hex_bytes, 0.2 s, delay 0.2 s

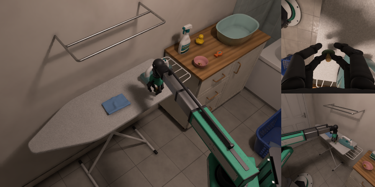R 147 1378 1192, -1 100 0, -80 -1 60, 30, tips 18 -23 146, 18 23 147, -18 13 146, -18 -13 147. Camera 1487, 3 76 64, 100 -3 0

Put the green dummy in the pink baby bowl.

5DA7117FF800800800C30800800800800800800800800800800800800
